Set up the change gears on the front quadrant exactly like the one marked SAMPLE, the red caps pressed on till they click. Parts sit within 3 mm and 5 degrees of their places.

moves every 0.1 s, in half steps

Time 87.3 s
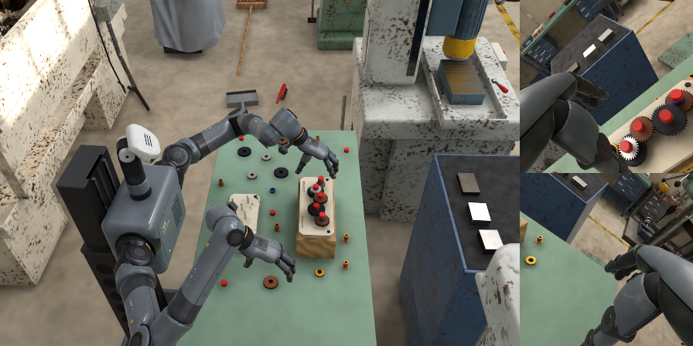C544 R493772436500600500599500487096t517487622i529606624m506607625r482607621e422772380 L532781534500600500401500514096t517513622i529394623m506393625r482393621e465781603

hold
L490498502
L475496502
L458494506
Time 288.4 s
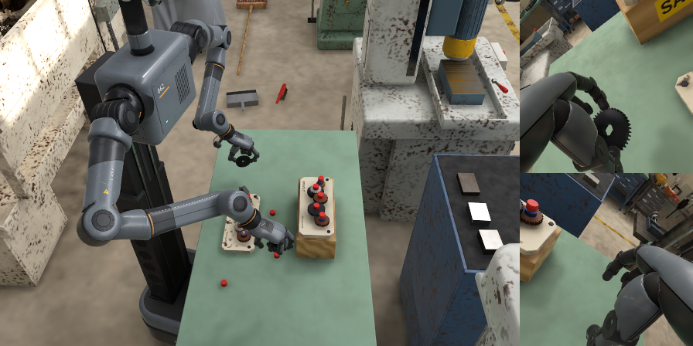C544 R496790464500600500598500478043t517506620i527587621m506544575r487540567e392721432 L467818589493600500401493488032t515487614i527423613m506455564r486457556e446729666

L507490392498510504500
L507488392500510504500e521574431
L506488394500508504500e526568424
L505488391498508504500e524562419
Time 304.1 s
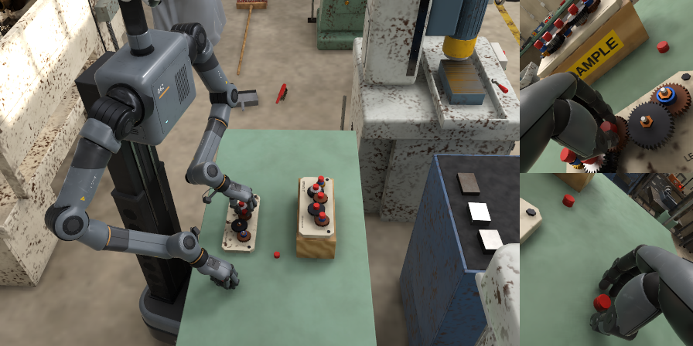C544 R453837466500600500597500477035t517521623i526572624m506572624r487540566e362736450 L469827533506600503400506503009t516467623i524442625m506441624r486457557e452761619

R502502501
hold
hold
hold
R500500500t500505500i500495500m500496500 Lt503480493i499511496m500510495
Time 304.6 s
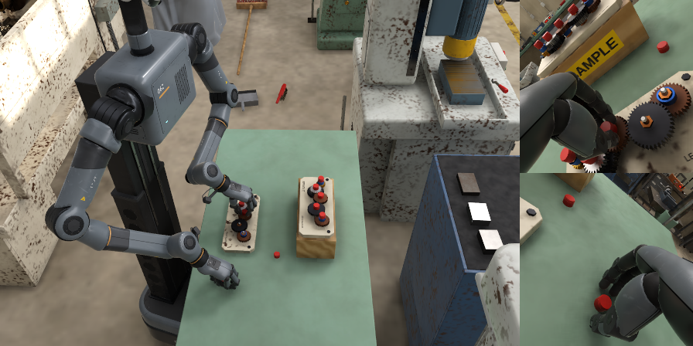C544 R453838466500600500597500477036t517520623i526573625m506573624r487540567e362736450 L469827533506600503400506503009t516467623i524442625m506441624r486457557e452761619

L501500498t500501500i500501500m500501500
Rm500496500 Li500499500m500499500
Rt500503500i500495500m500496500 L500500500t500501500i500499500m500499500
Rt500503500m500496500 L500496500t500501500i500498500m500498500
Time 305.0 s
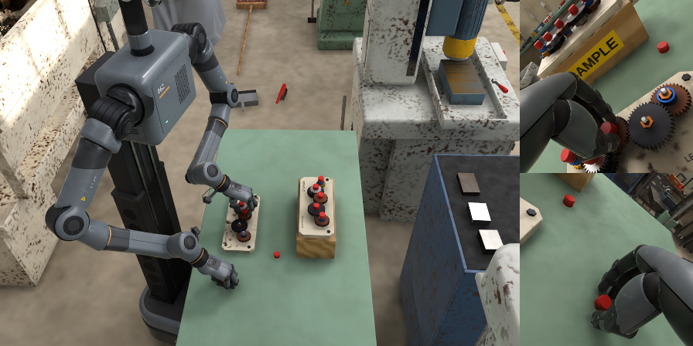C544 R453838466500600500597500477025t517525623i525566625m506567624r487540567e362736450 L469827533506600503400506503014t516470624i525440625m506439625r486457557e452761619

Ri500495500m500496500 L500492500t500502500i500498500m500498500
Rt500503500i500495500m500496500 L500476500t500507499i501491499m500491499r500501504
Rt500503500i500495500m500496500 L502458501t501512500i501485499m500486499r500501505
R500498500t500504500i500495500m500496500 L512436503t501509500i501488500m500490500r500501505
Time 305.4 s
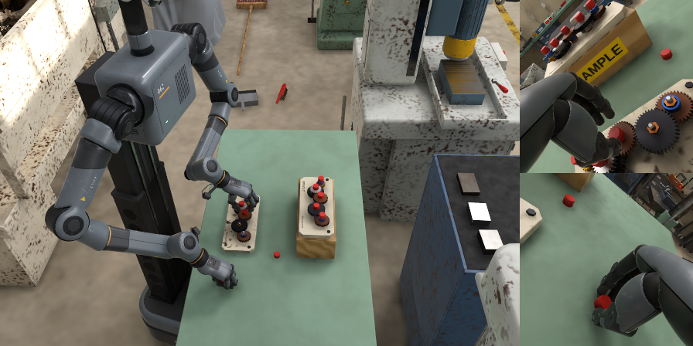C544 R453838466500600500597500477017t517528623i525561625m506562624r487540567e362736450 L469820533506600503400506503034t517478623i526429624m506428624r487458560e452761620

R500492500t500504500i500495500m500496500 L525418508499500502500t500504500i500495500m500496500r500501505e521488518
R501478503t500499500i500499500m500495500 L545418517r500501505
R501462503t500501500i500498500m500499500 L564430523499500502500t500499500m500501500r500501504
R503440512t502516495i499492497m500494497r500500499e498462473 L580444527
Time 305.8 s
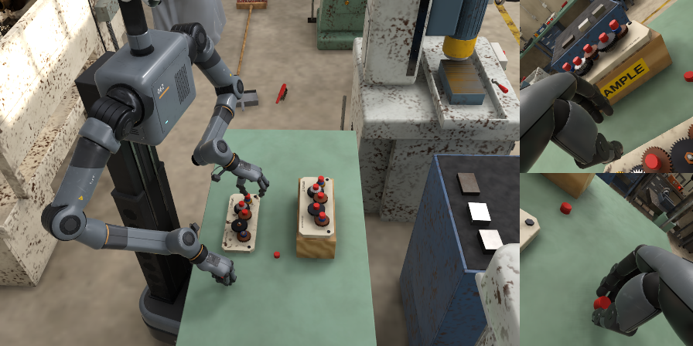C544 R453831467500600500597500477016t516528624i525559625m506560625r487540567e361733448 L480804536504600502400504503037t517480623i526427625m506427624r487459566e457757626

R508426527501500498500t504531489i499485494m500489494r500500497e500462474 L589454531499500502500
R518436555t504531488i499485494m500488494e507488488 L593460533498500504500
R527454581499500497500t504531487i499484493m500486493r500500497e515522506 L592462535
R533474597t505534484i499482492m500484492r500500497e522552525 L592462535499500502500
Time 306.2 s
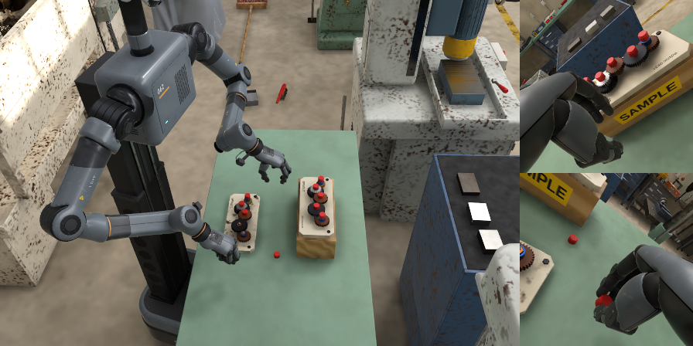C544 R458819480502600500597498477010t516532623i524558625m506559624r487540563e362730445 L500795544502600501400502503037t517480623i526427625m506427624r487459566e464751633

R535492602499500497500t505535483i498481491m500484491e527568540 L594462535
R536498604r500500497e532572548 L593462533499500502500
R534500599499500497500m500483491r500500497e535568552 L591464532
R531504587e533558551 L579472529
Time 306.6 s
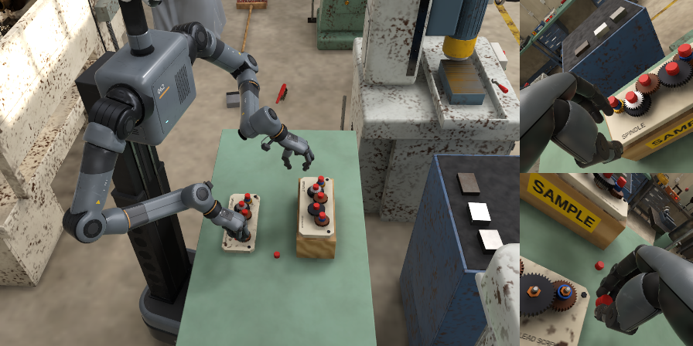C544 R465819502504600499597496476009t516533623i524558624m506560624r487540559e369745455 L519787551501600501400501504037t517480623i526427625m506427624r487459566e470743639

R524508571r500501497e529546545 L566480524500500500500
R516514548501500498500t506531485i499482492m500484491e521530533 L547492518
R508516527t505525490i499486494m500487493 L528500512
R502510510t504524491m500488494r500501499 L513502505498498499500
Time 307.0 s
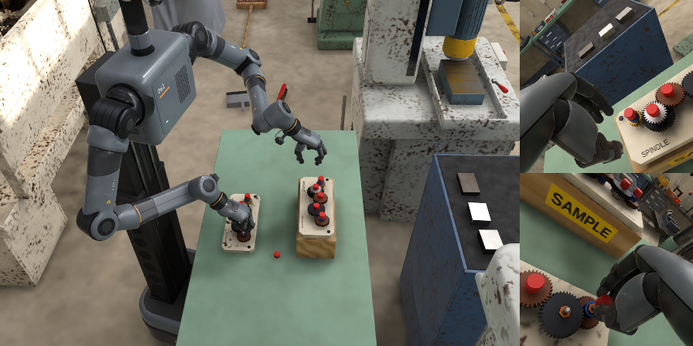C544 R469822511504600499597496476010t517532623i524558624m506559624r487541557e374752462 L528786554500600501400500503037t517480623i526427625m506427624r487459566e473739641

R499504502
Rr500501499 L498500499500500500500
hold
hold
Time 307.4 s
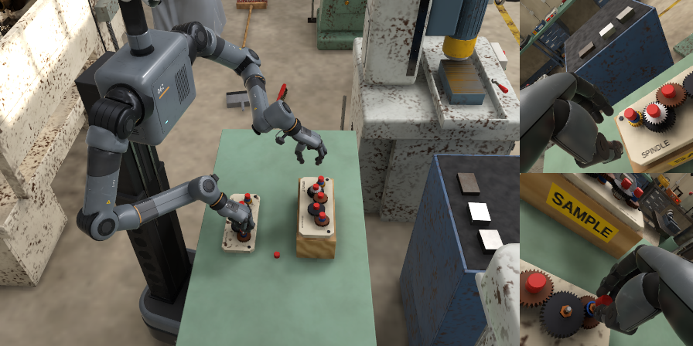C544 R468822511504600499597495476010t516532623i524558624m506559624r486543556e374753463 L528786554500600500400500503037t517480623i526427625m506427624r487459566e473739641

R502508501496500500500
R501516503494500499500
R501520503496500500500
R500522500
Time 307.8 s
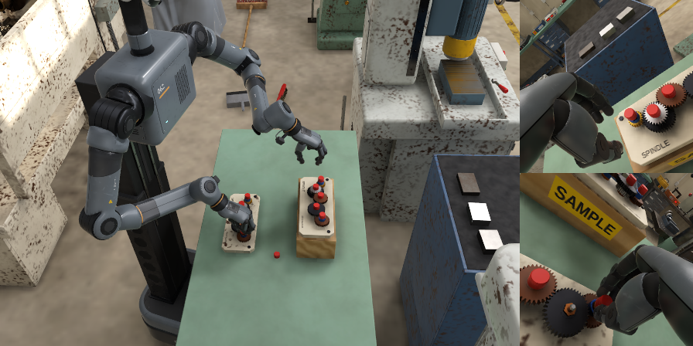C544 R469825511504600496597495477010t516532623i524558624m506559624r486543556e375754464 L528786554500600500400500503037t517480623i526427625m506427624r487459566e473739641

R501522498
R500520500
R498516499t504527489m500488494
Rt505531487i499485494m500486494
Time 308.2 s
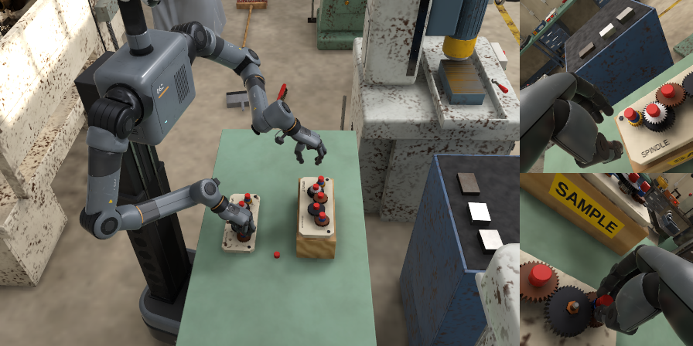C544 R469827511505600496597494476010t516532623i524557624m506559623r486543556e375754465 L528786554500600500400500503037t517480623i526427625m506427624r487459566e473739641

R498508499t506534484i499483493m500485492
R498502499t506535483i499482492m500484492
hold
hold
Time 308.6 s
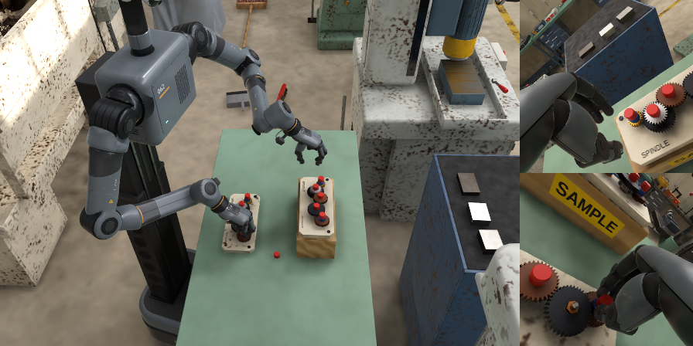C544 R469827511504600496597495477009t516533623i524558624m506559624r486543556e375754465 L528786554500600500400500503037t517480623i526427625m506427624r487459566e473740641

hold
R500502500t503518494i499490497m500491496
R500500500t500499500i500499500m500499500
Rt500499500i500501500m500501500
R500500500t500499500i500501500m500501500
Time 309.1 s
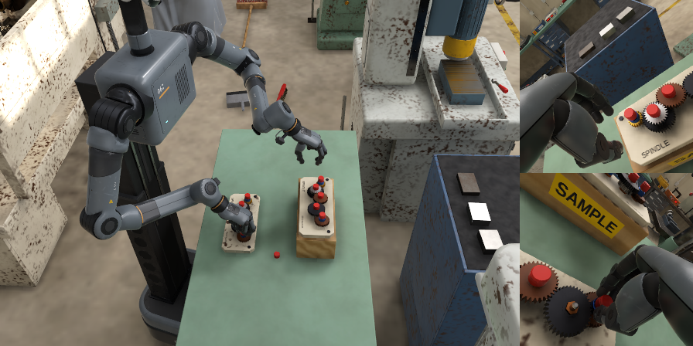C544 R469827511504600496597495477013t516530623i525559625m506560624r486543556e375754465 L528786554500600500400500503037t517480623i526427625m506427624r487459566e473739641

R498496499t500499500i500502500m500502500
R500490500t500498500i500503500m500503500
R500476500t500492500i501511500m500509500r500499504
R503462499t501488500i501515499m500513500r500499505e502492486
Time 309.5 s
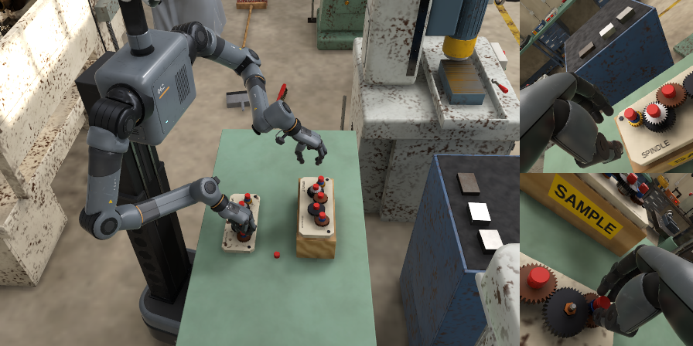C544 R469824511504600496597495476020t516527623i525563625m506564624r486542557e374754465 L528786554500600500400500503037t517480623i526427625m506427624r487459566e473739641

R515454491t501492500i501511499m500509500r500499505
R532452481501500503500t501497500i500504500r500499506
R559466464503500503500r500499505
R582486450503500503500r500499504
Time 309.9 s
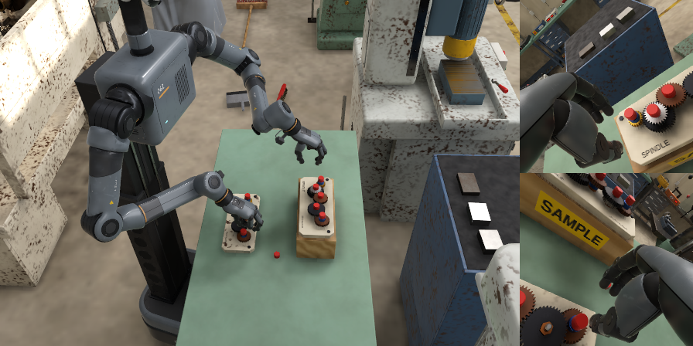C544 R475815507503600497597496476037t517520623i526574624m506573624r487541564e379753461 L528786554500600500400500503037t517480623i526427625m506427624r487459566e473739641

R591500445503500503500r500500502e565498480
R587508448503500503500e566496482
R572522454r500500501e555498493
R553534468502500501500
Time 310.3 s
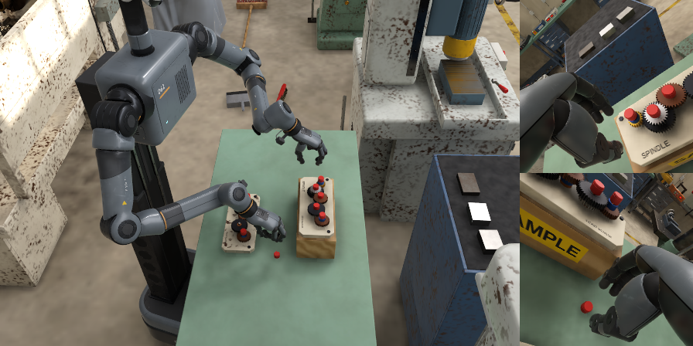C544 R494818496501600499597499476037t517520623i526573625m506573624r487540566e392752458 L529786554500600500400500503037t517480623i526427625m506427624r487459566e473739641

R528534481
R511526494
R501516498
hold
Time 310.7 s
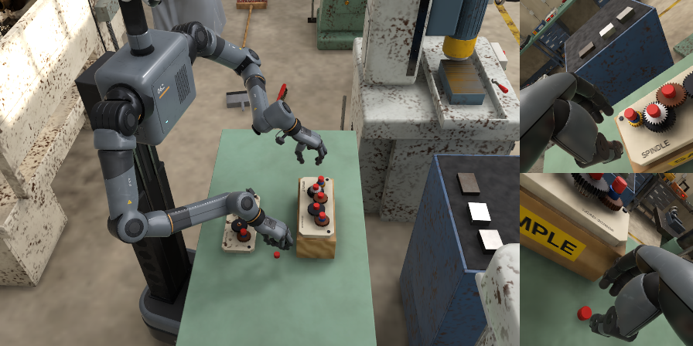C544 R498824494500600500597500476037t517520623i526573625m506573624r487540567e396753459 L528786554500600500400500503037t517480623i526427625m506427624r487459566e473739641

R500500500502500501500
hold
hold
R498516499
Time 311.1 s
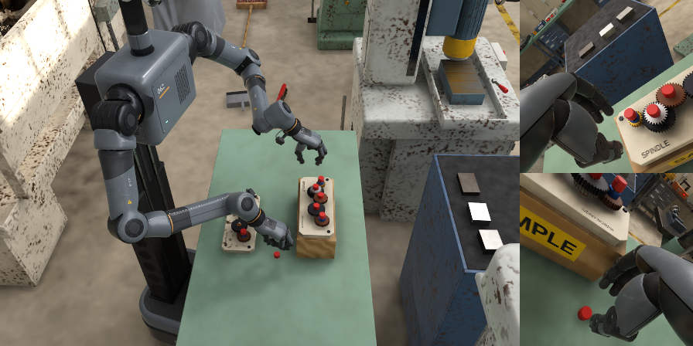C544 R498824494500600500597500476037t517520623i526573625m506573624r487540567e396753459 L528786554500600500400500503037t517480623i526427625m506427624r487459566e473739641

R498536499
R498552499
R500556500
R500548500
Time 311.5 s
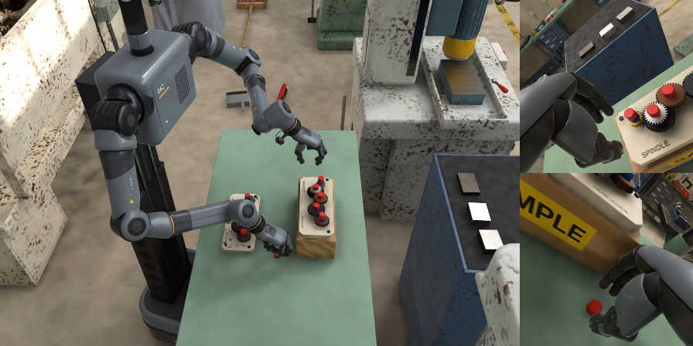C544 R498833494500600500597500477037t517520623i526573625m506573624r487540567e397756463 L528786554500600500400500503037t517480623i526427625m506427624r487459566e473739641

R500532500
R499516502
hold
hold
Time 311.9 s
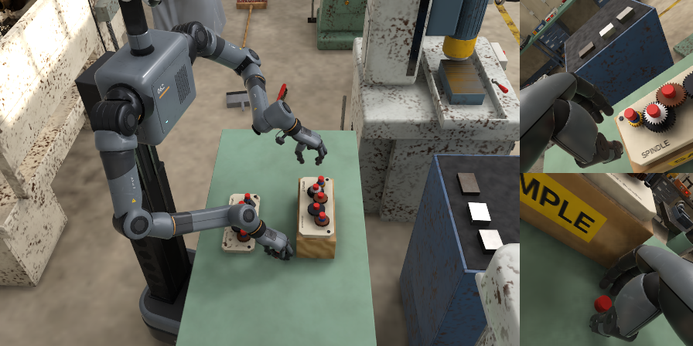C544 R498838494500600500597500476037t517520623i526573625m506573624r487540567e397757465 L528786554500600500400500503037t517480623i526427625m506427624r487459566e473739641

hold
R500502500t500502500i500497500m500498500
Rt500504500i500495500m500496500
Rm500496500
R498500499t500504501i499495500m500496501
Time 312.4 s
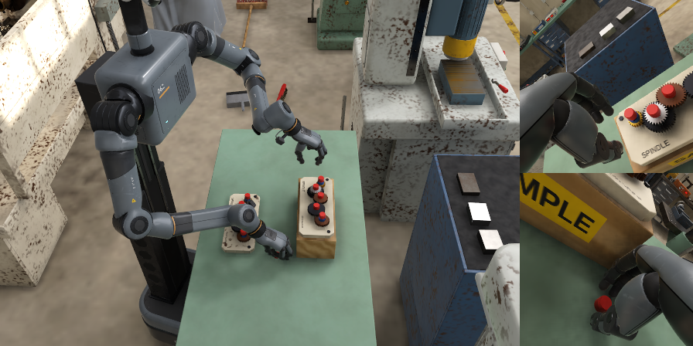C544 R498838494500600500597500476031t517523623i526570625m506570624r487540567e397757465 L528786554500600500400500503037t517480623i526427625m506427624r487459566e473739641

Ri499495500m500496501
Rt500503500i499495500m500495500
Rt500505500i499494500m500494500
Rt500505500i499494500m500494500
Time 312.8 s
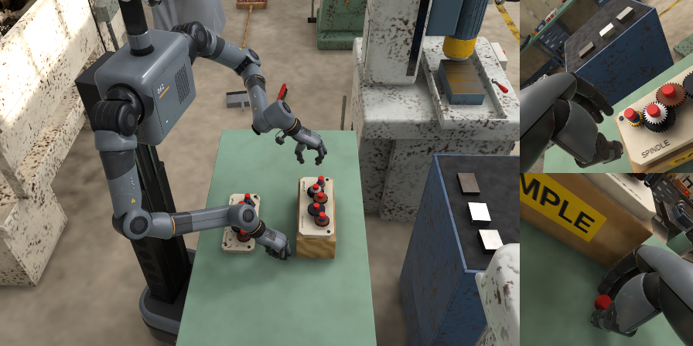C544 R497838494500600500597500476022t517526624i525565625m506565625r487540567e397757465 L528786554500600500400500503037t517480623i526427625m506427624r487459566e473739641

R501498498t500505500i499494500m500495500e502496494
R500492500t500505500i499494500m500494500e501496492
R500480500t500501500i500499500m500494500e498494490
R497466501t500508498i500495498m500496498e493492486
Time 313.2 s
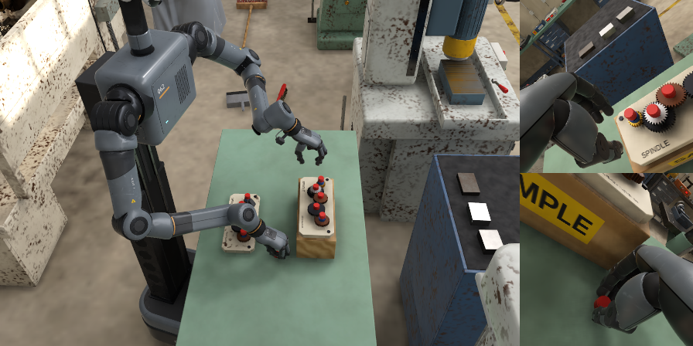C544 R497836494500600500597500476015t517529624i525560626m506559626r487540567e397756463 L528786554500600500400500503037t517480623i526427625m506427624r487459566e473739641

R491444505499500497500t502524491i499488495m500491494r500500498e484488480
R481428514t503531488i499485494m500488493r500500497e477488477
R462434534t504531487i499484494m500487493e464492487
R441450551499500497500t504532486i499482493m500485492r500500497e454498500
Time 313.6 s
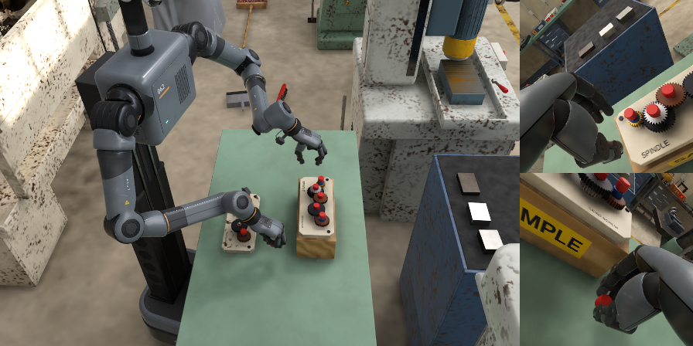C544 R493822497501600500597499476010t517532623i525559625m506559624r487540564e392754460 L528786554500600500400500503037t517480623i526427625m506427624r487459566e473739641

R427472560t505535484i498480492m500483491r500500497
R423490565t505536482i498479490m500482490
R423500569501500498500r500500497
R426502566499500497500e452506525
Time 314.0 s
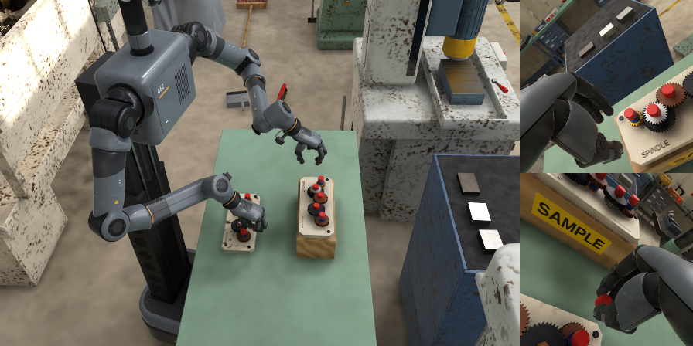C544 R477819511503600500597497476010t517533623i525559625m506559624r487540561e380755464 L528786554500600500400500503037t517480623i526427625m506427624r487459566e473739641

R434504554e461502520
R447508543i498479491r500501498e469502517
R464514528500500500500e479502513
R480516517
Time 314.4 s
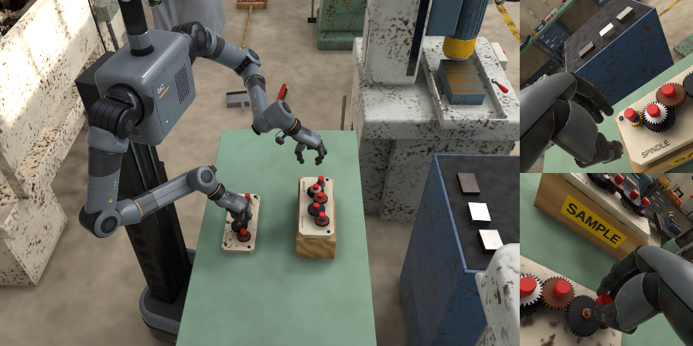C544 R465820520504600499597496476010t517533623i525559625m506559624r487541558e373755468 L528786554500600500400500503037t517480623i526427625m506427624r487459566e473740641

R492512508r500501498
hold
R500500500
hold
R498502499
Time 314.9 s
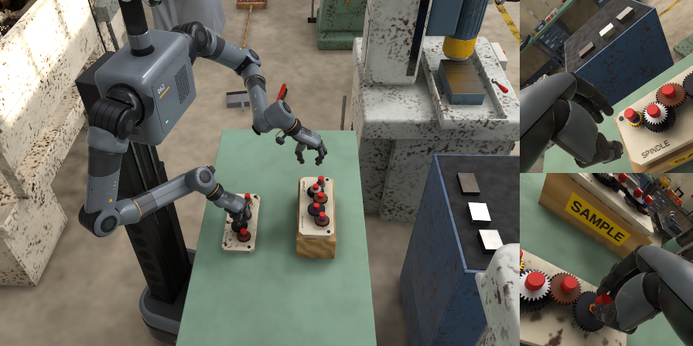C544 R464822521504600499597496476010t517533623i525559625m506559624r487542556e373756468 L528786554500600500400500503037t517480623i526427625m506427624r487459566e473739641

R500510500
R499518502
R499522502
R500522500
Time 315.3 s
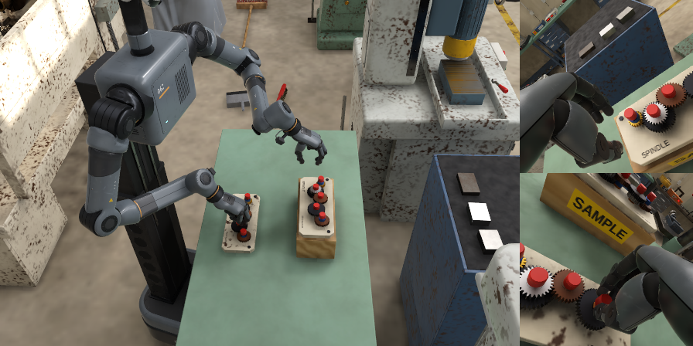C544 R464825521504600499597496476010t517533623i525559625m506559624r487542556e373756469 L528786554500600500400500503037t517480623i526427625m506427624r487459566e473739641

R500520500
R499518502
hold
hold
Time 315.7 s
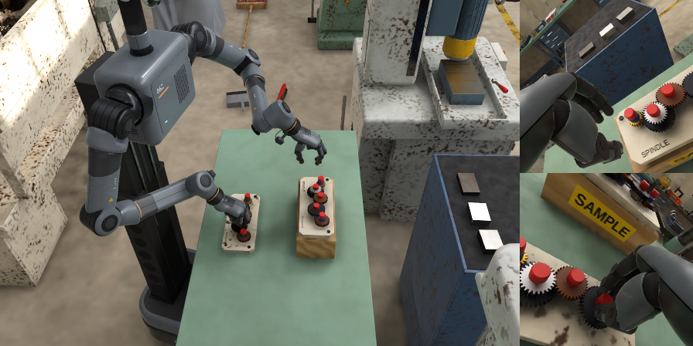C544 R464827521505600499597495476009t517534623i525559625m506559624r487542556e373756470 L528786554500600500400500503037t517480623i526427625m506427624r487459566e473739641

R500508500t505534483r500501500
R500502500
hold
hold
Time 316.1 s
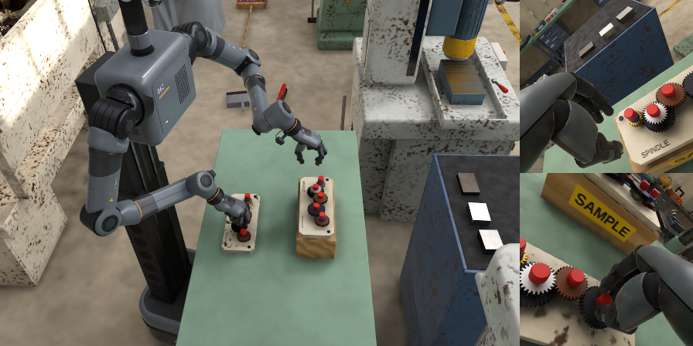C544 R464827521504600499597496476009t517533623i525559625m506559624r486543556e373756470 L528786554500600500400500503037t517480623i526427625m506427624r487459566e473740641

hold
R500502500t502518494i499489496m500490496
Rt500499500i500499500m500499500
R500500500i500501500m500501500
Rt500499500i500502500m500502500
R497498501t500499500i500502500m500502500
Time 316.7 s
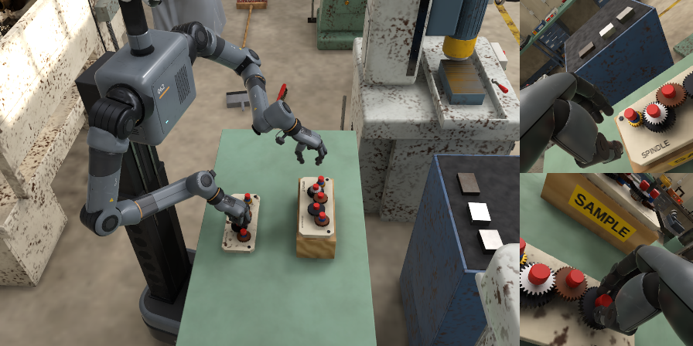C544 R464827521504600499597496476014t517530623i525561625m506561625r486543556e373756470 L528786554500600500400500503037t517480623i526427625m506427624r487459566e473740641

R497492501t500498500i500502500m500502500
R500476500t500492500i501509500m500508500r500499504
R500456500t500490500i501514499m500513499r500498506e500494489
R500430500501500503500t500492500i501511499m500511499r500497507e500492485
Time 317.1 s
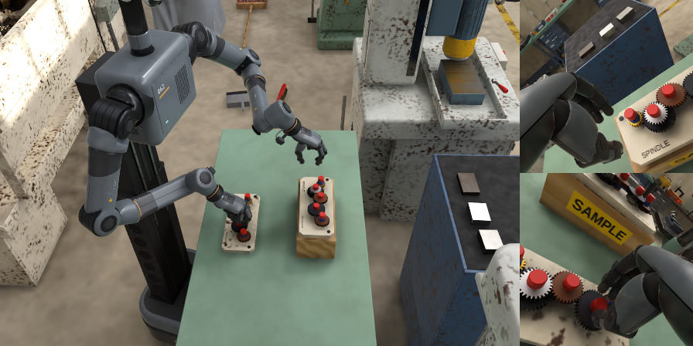C544 R464822521504600499597496476028t517524623i526569625m506569625r487542560e373756469 L528786554500600500400500503037t517480623i526427625m506427624r487459566e473739641

R500410500500500504500i500505500m500505500r500499506e497492486
R501410498500500504500e499494491
R501422498500500504500i500499500m500499500r500500503e502498494
R501444498i500499500m500499500
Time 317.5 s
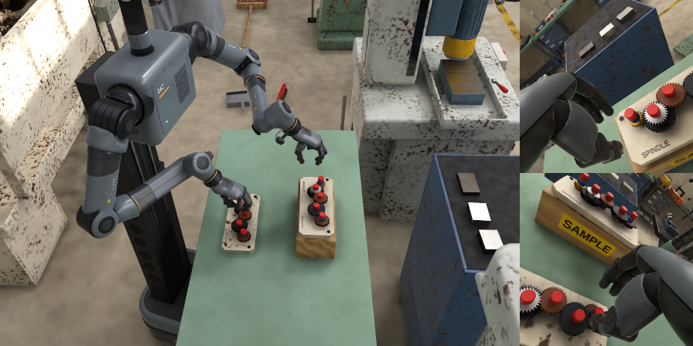C544 R464803521501600500597499476038t517520623i526574625m506574625r487541566e372754466 L528786554500600500400500503037t517480623i526427625m506427624r487459566e473739641

R500464500501500503500i500499500
R500482500
hold
hold
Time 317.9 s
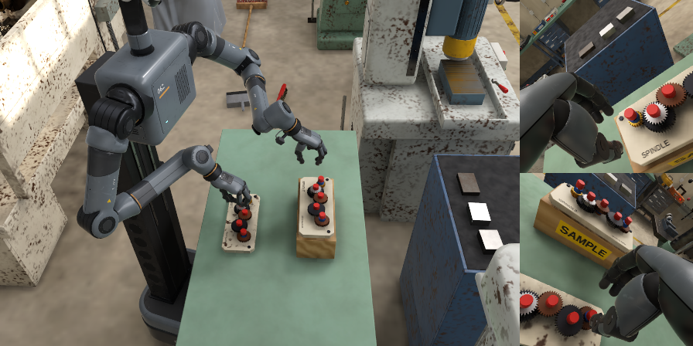C544 R464798521500600500597500476037t517520623i526573625m506573624r487540567e373754466 L528786554500600500400500503037t517480623i526427625m506427624r487459566e473739641

hold
hold
hold
hold
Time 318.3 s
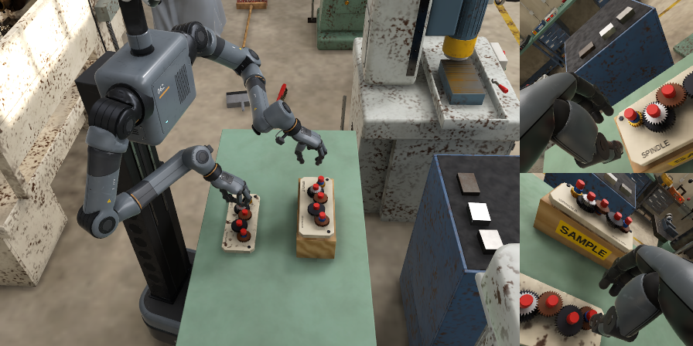C544 R464799521500600500597500476037t517520623i526573625m506573624r487540567e373754466 L528786554500600500400500503037t517480623i526427625m506427624r487459566e473739641

hold
hold
hold
hold
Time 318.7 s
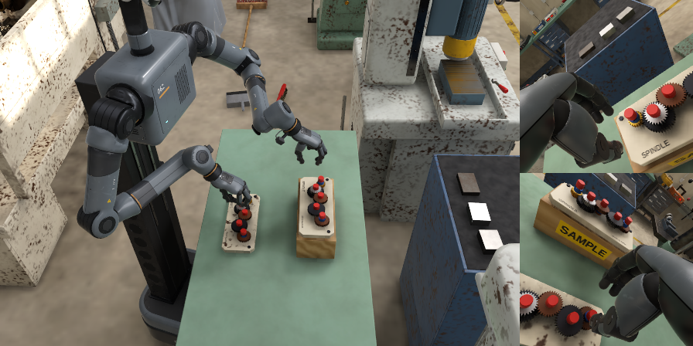C544 R464799521500600500597500476037t517520623i526573625m506573624r487540567e373754466 L528786554500600500400500503037t517480623i526427625m506427624r487459566e473739641

done
